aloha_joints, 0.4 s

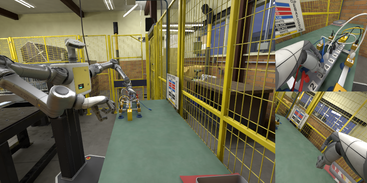R joints 50 105 -82 104 22 30 62, 579 -475 1112, 37 31 -88, 67 56 48, 12, tips 16 31 122, 18 71 123, 7 47 80, -11 44 71. L joints 40 99 -73 125 138 -13 -21, 431 342 943, -18 -55 -82, -94 33 -2, 2, tips 17 -37 122, 19 -61 123, 7 -49 68, -11 -46 60. Torso joints 789. Base. Camera 865 -1050 1369, -23 95 -22, 97 23 -4
[0.703, 1.722, -1.279, 2.186, 2.415, -0.232, -0.361, 0.02, 0.017, -0.037, 0.122, 0.019, -0.061, 0.123, 0.007, -0.049, 0.068, -0.011, -0.046, 0.060, 0.876, 1.829, -1.436, 1.811, 0.380, 0.515, 1.081, 0.12, 0.016, 0.031, 0.122, 0.018, 0.071, 0.123, 0.007, 0.047, 0.080, -0.011, 0.044, 0.071, 0.789, 0.000, 0.000, 0.000]

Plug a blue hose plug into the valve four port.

[0.708, 1.726, -1.280, 2.192, 2.410, -0.234, -0.351, 0.09, 0.016, -0.031, 0.122, 0.018, -0.071, 0.124, 0.007, -0.047, 0.078, -0.011, -0.042, 0.070, 0.876, 1.830, -1.436, 1.811, 0.380, 0.516, 1.082, 0.12, 0.016, 0.031, 0.122, 0.018, 0.071, 0.123, 0.007, 0.047, 0.080, -0.011, 0.044, 0.072, 0.789, 0.000, 0.000, 0.000]
